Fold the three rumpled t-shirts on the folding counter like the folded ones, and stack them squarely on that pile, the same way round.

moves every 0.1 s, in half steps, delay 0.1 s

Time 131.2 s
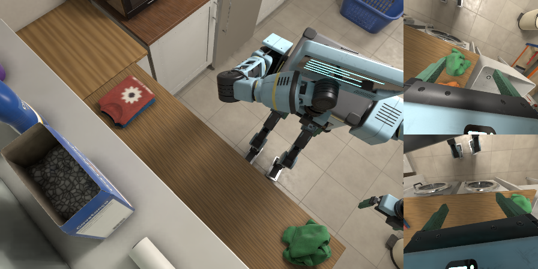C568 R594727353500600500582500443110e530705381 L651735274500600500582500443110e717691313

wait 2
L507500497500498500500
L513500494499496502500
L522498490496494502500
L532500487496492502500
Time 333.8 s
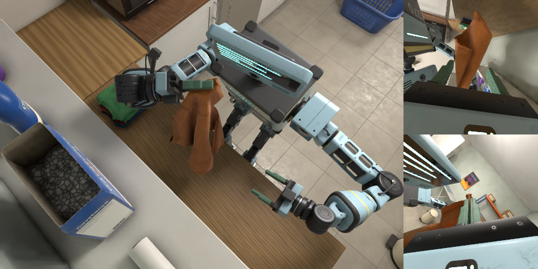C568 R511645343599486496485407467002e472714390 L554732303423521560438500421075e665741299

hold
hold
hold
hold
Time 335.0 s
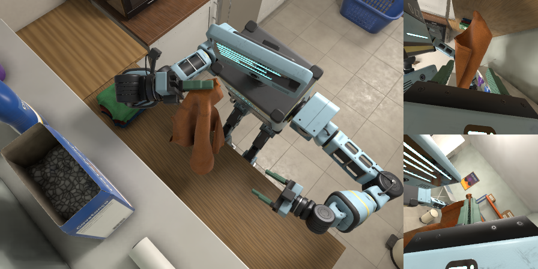C568 R511645343599486496485407467002e472714390 L554732303423521560438500421075e665741299

hold
hold
hold
hold
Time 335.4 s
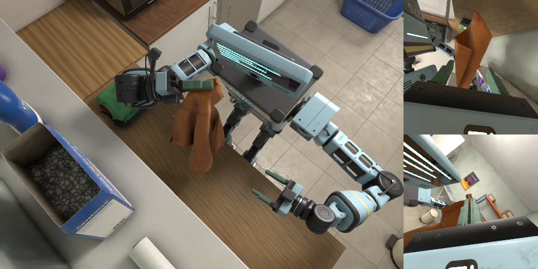C568 R511645343599486496485407467002e472714390 L554732303423521560438500421075e665741299

hold
hold
hold
R500500500503498499500 L492496502500506500503
R502500501506496499500 L482492503500514500494
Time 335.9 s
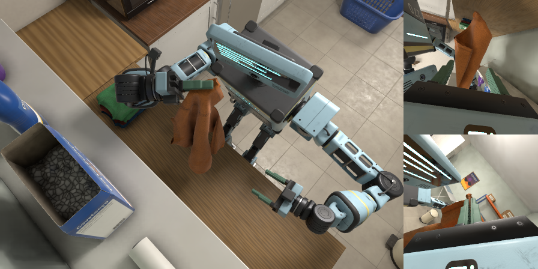C568 R511645343599486496485407467002e472714390 L554732303423521560438500421075e665741299

R501500503508492498500 L469490504500522500500e436534455
R499500502508490498500 L461488506500526500492
R501498503509490496500 L460486508500528500500
R503496507508490498500 L461482509500530500496
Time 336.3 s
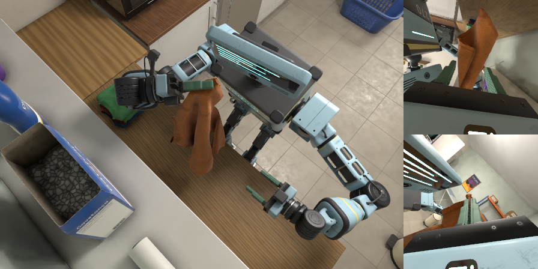C568 R510646343599485501486409461002e473713389 L548731304433521571427500431066e653747290

R500500504509490496500 L462486512500530500500
R500498504509490496500 L463486515500530500496e401524474
R500498504508490498500 L466488517500530500500
R501498506508490498500 L468490518500530500500e400524487
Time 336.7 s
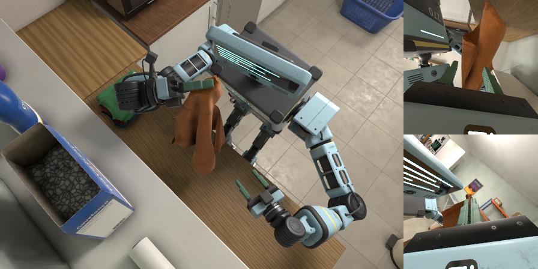C568 R511645344598482507487412455002e475713388 L540727307450521584414500449058e632751283

R502500504509490496500 L470488519500528500500e401522493
R502500504508490498500 L468488520500530500495
R500500504508490498500 L470486521500530500500
R501498506508490498500 L472486523500530500497
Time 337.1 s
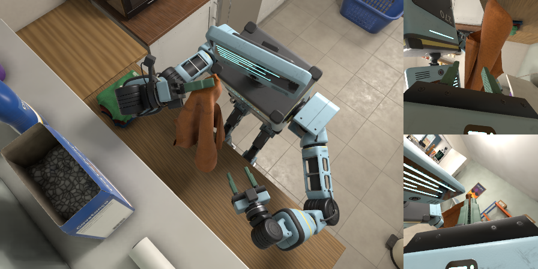C568 R511645345597480513490415448002e477712387 L533724310470521593405500470053e611754280

R500500504508490498500 L473488521500530500500
R501498506508490498500 L471488520502528501500
R500500504508490498500 L472490523500528500500
R500500504508490498500 L474490524500528500496
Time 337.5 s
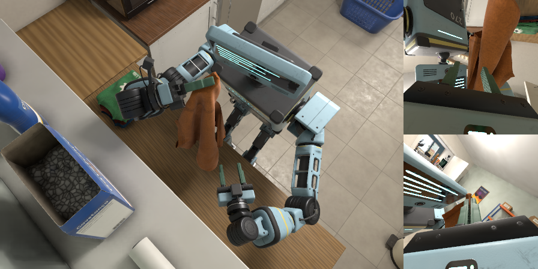C568 R511645346596478519493419442002e478712386 L527722315492521598400500492050e593752282

R500498504506492499500 L478492520500524500500
R501500503506494499500 L484494514500518500500
L493496507
hold
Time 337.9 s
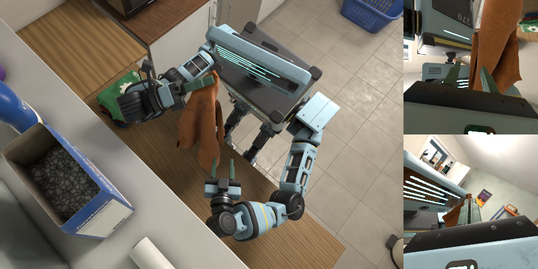C568 R511645347594476524495421438002e480711386 L522720319509521597400500509046e580748286

hold
hold
hold
hold
hold
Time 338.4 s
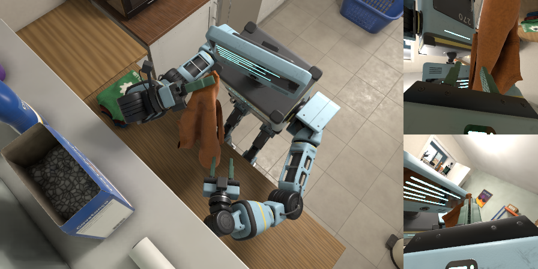C568 R511645347594476524496422438002e479712385 L522720319510521597401500510046e580748286

hold
hold
hold
hold
hold
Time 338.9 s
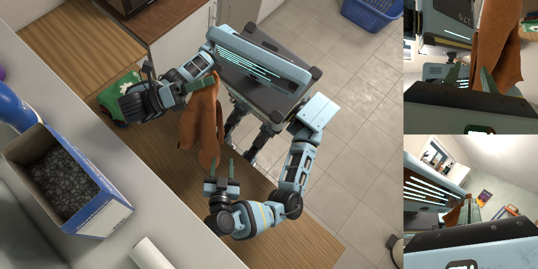C568 R511645347594476524496422438002e479712385 L522720319510521597401500510046e580748286

hold
L507494504500494500500
L513490510500486500503
L520486517500478500500
L522482525500474500494
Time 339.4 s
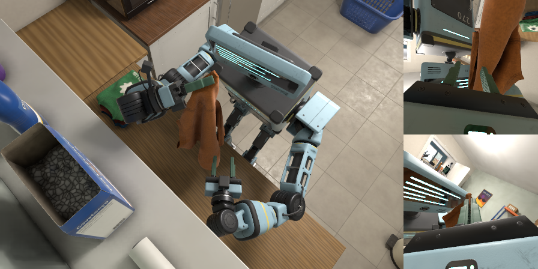C568 R511645347594476524495422438002e479712385 L523719320505521598400500505049e583749285

L521480530502470501500
L517482529502470501496e551524489
L513482529500468500500e538528495
L507484530500470500500e533524497
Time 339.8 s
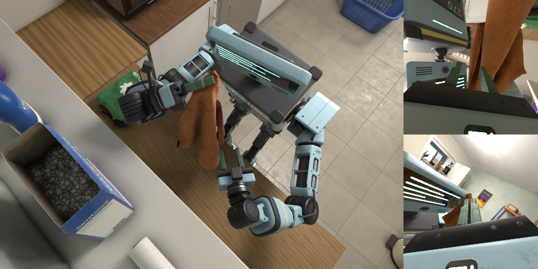C568 R511645347594476524496422438002e479712385 L528715326484521597401500484042e595752282

L501484533500470500500
L498486534500470500500
R502498501 L495486530500476500503
L495492523502484501500
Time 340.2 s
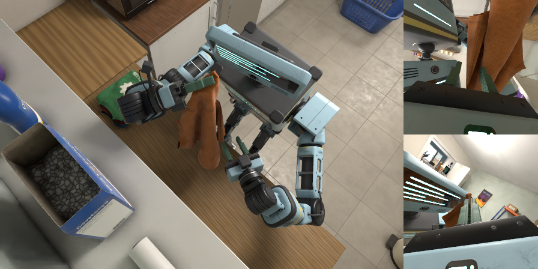C568 R511645347594476524496422438002e479712385 L528711333463521590407500462042e603755281

L495498511502490501496
L499500502
hold
hold
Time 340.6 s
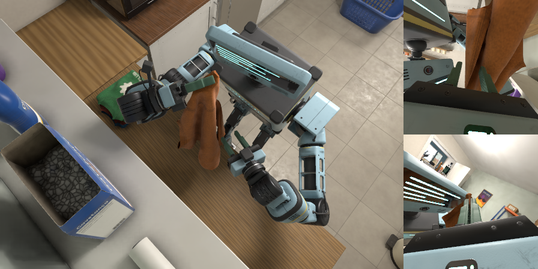C568 R511645347594476524496422438002e479712385 L527711336455520587411500454040e606754281

hold
hold
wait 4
L496498510498496499505
L496496518498490499500
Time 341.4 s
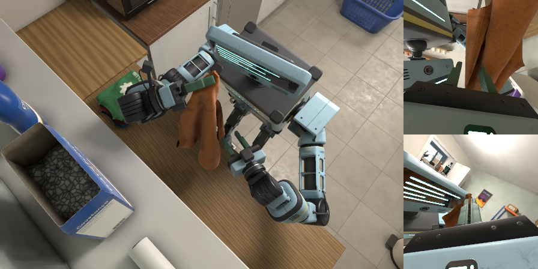C568 R511645347594476524496422438002e479712385 L527710336455520587411500454041e606754281

L492496528500484500500
L488498535500482500500
L482500541500486500500
L477504540500492500500
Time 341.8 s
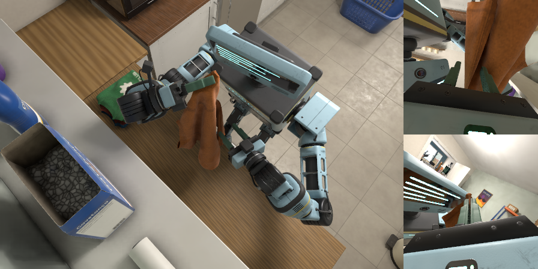C568 R511645347594476524496422438002e480712385 L525710343446521581417500445045e607752280

L477510533
L482516524
L493524512
L502536501e516516501
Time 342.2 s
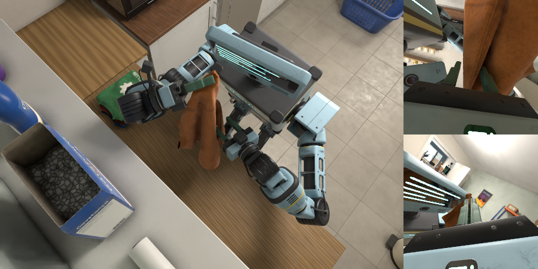C568 R511645347594476524496422438002e480712385 L520712349444521580418500443045e604751280

L504544493
L504550493
L504550493
L504546493
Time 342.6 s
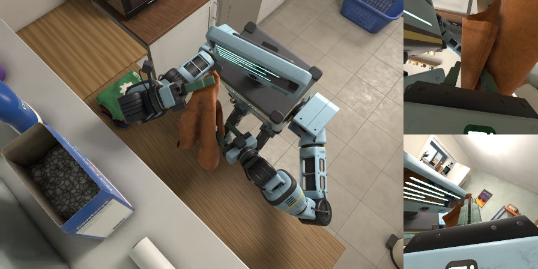C568 R511645347594476524496422438002e480712385 L521722348444521580418500443045e608757281

L506542494
L506542494
L505542492e526518504
L505540492
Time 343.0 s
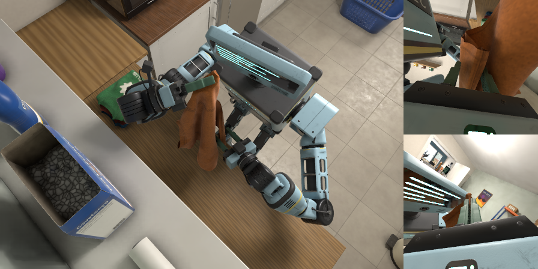C568 R511645347594476524496422438002e480712385 L522731347444521580418500443045e613763282

L505532492
L506524494
L504514498
L500504500
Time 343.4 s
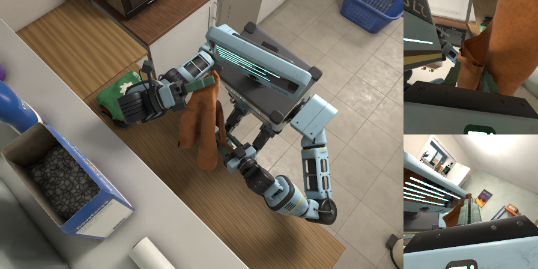C568 R511645347594476524496422438002e480712385 L523738345444521580418500443045e617766283

hold
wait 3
L498500499500500500492
L497500498500500500482
L497500498
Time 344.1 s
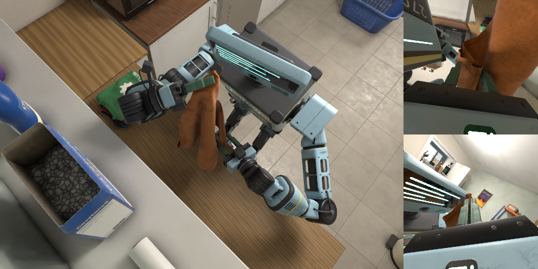C568 R511645347594476524496422438002e480712385 L523738345444521580418500443037e617767283

L497500498500500500490
L497500498
L495500497500500500491
L495500497
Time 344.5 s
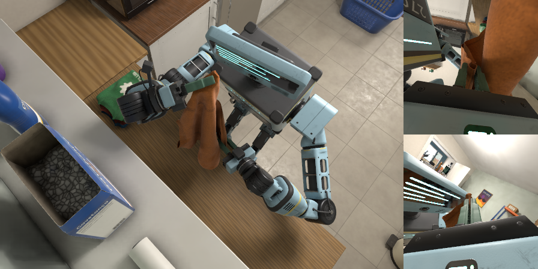C568 R511645347594476524496422438002e480712385 L523738345444521580418500443017e617767283

L497500498500500500495
L497500498
hold
L498500499
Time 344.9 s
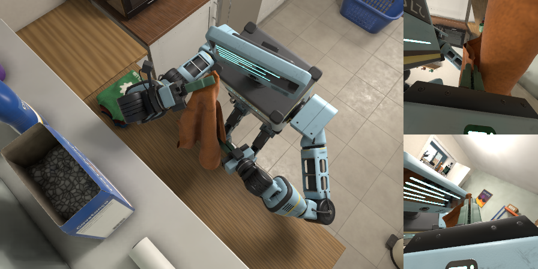C568 R511645347594476524496422438002e480712385 L522738344444521580418500443003e616767283

hold
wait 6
R492502505502506504500 L506488494497498498500
R482506510505512508500e480516506 L511474486495498497500
R467510515507518511500 L516456477492498495500
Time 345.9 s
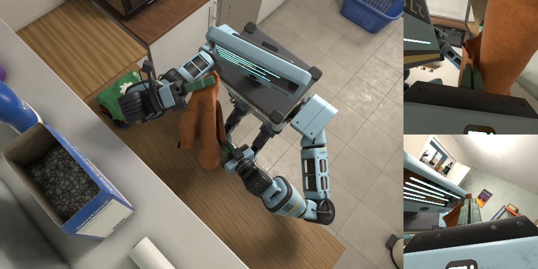C568 R511645347595477522495422437002e479712386 L522737344444522580418500442003e616766283

R461512518509524512500 L519446469491496492500
R457514520510526514500 L517442468488496493500e504444490
R455516524510526514500 L515442469488496493500
R455516524509526515500 L509442470489496491500
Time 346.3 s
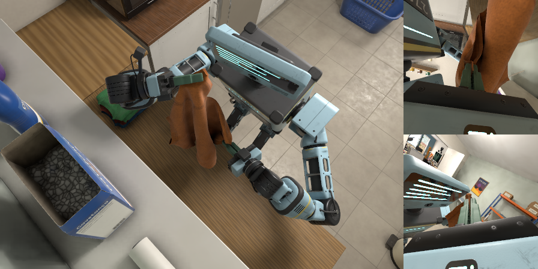C568 R503647351599485505492425434002e469717391 L526726338443530577420500440003e617757281

R454518521510526514500 L505442473489496491500
R453516523514524511500 L501440472489496491500
R452516524515526510500 L496440472487496490500
R452516524516526508500 L494442472487496490500
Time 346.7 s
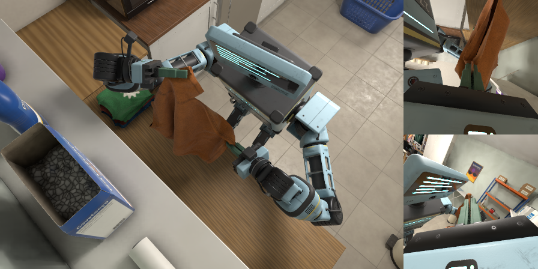C568 R493651355599495485486430430002e460719400 L527714331443540572422500438003e612745280

R451518526516526508500 L493440470487494490500e472436506
R451520526516526508500 L491440466487494490500
R453520527516526508500 L488442467487496490500
R449526522516526508500 L484446464487496490500
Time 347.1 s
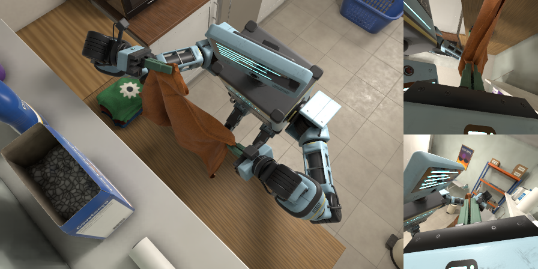C568 R482654361594504466476437426002e452720411 L526700325445551566424500435003e605731281

R448522527516524508500 L481440462487494490500
R448522527516526508500 L480440460487494490500
R447522528516526508500 L479440459486496492500
R447522528516526508500 L477440457486496492500
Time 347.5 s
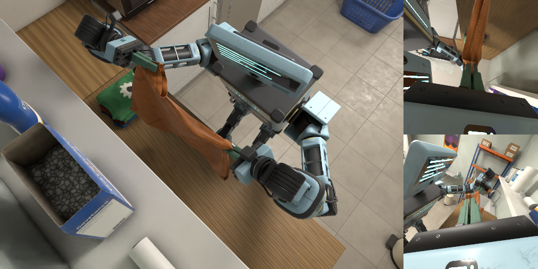C568 R471660366586514450465445424002e446721421 L522688316447561559426501433003e596718285

R450524528516526508500 L474442458487494490500
R459520524513522506500 L477452465489494491500
R470514519508514505500 L484466476492496495500
R483508508505508503500 L492482486
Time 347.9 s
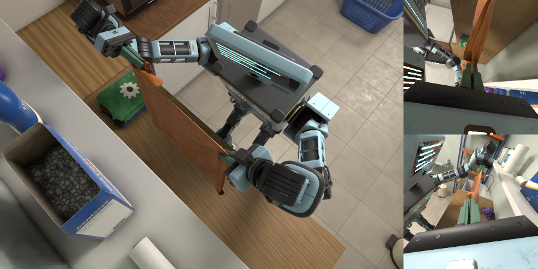C568 R461664371574524437454451426002e443720431 L518676308451569552427501431003e586701295

hold
hold
hold
hold
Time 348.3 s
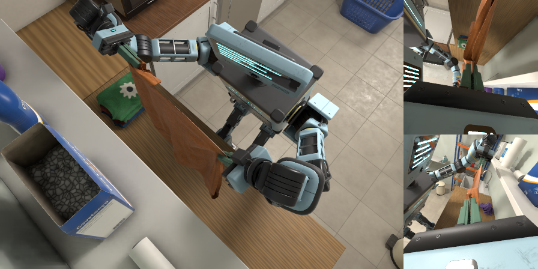C568 R459666372572527435452452427002e443720432 L517674306451571551428500431003e584698298

hold
hold
hold
hold
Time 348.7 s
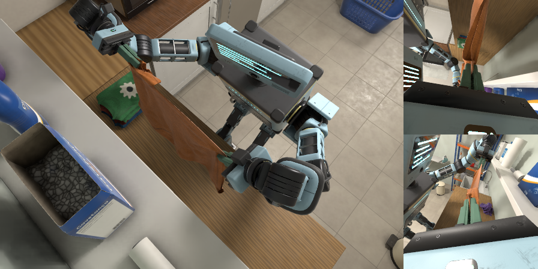C568 R458666372572526435452452427002e443720432 L517674306451571551428500431003e584698298

hold
hold
hold
hold
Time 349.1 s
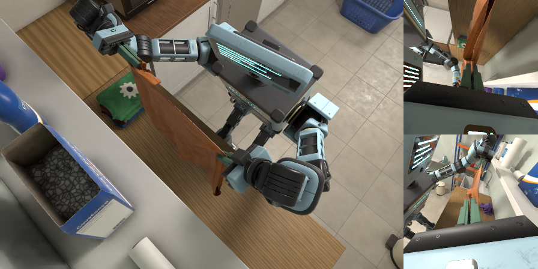C568 R459666372572526435452452427002e443720432 L517674306451571551428500431003e584698298

hold
hold
hold
hold
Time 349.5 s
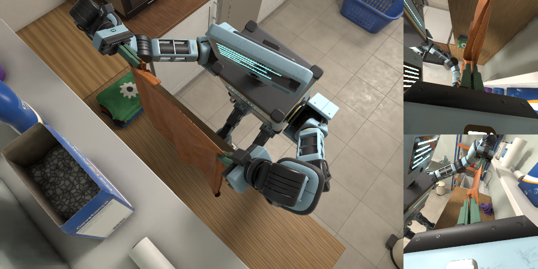C568 R459666372572526435452452427002e443720432 L517674306451571551428500431003e584698298

hold
hold
hold
hold
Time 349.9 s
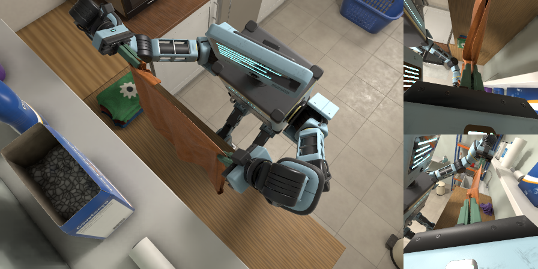C568 R459666372572526435452452427002e443720432 L517674306451571551428500431003e584698298

hold
hold
hold
hold
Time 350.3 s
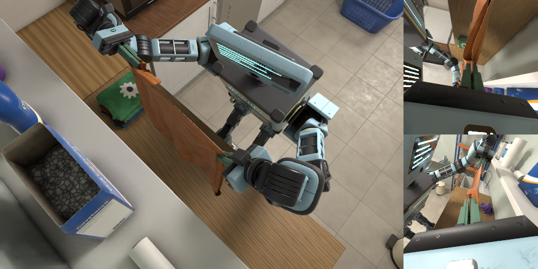C568 R459666372572526435452452427002e443720432 L517674306451571551428500431003e584698298

hold
hold
hold
hold
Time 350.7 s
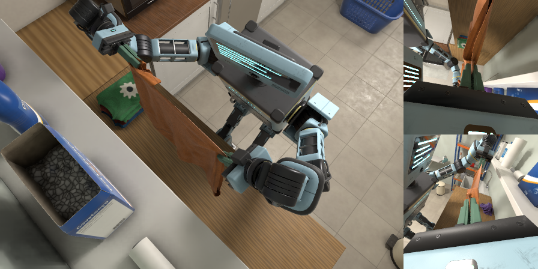C568 R459666372572526435452452427002e443720432 L517674306451571551428500431003e584698298

hold
hold
hold
hold
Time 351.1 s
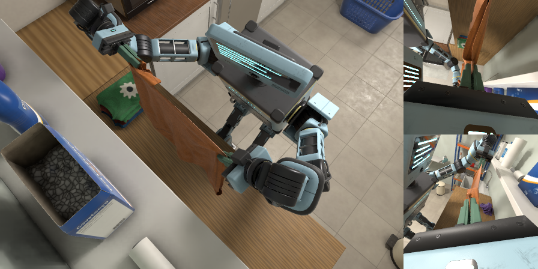C568 R459666372572526435452452427002e443720432 L517674306451571551428500431003e584698298

R512502515494506501500 L512500515503492502500e528514482
R524502529488514504500e483534546 L527502533506482506500
R528502546486520508500 L533502546510474511500
R524502553486524508500 L529500556514470516500
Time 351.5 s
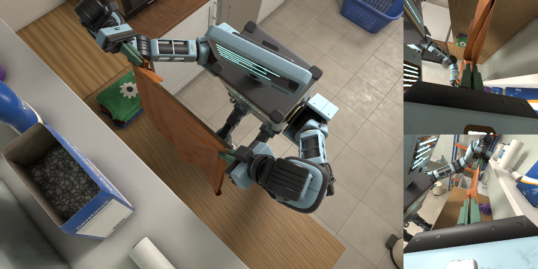C568 R461666375568524431449448431002e441724437 L519675309446569549433500426003e589701294

R506502539486528508500 L511500542516468519500e563534466
R480506513489528507500 L485506517515468521500
R436504467490528508500 L441506473513468520500
R392504424489530510500 L402508434512466522500
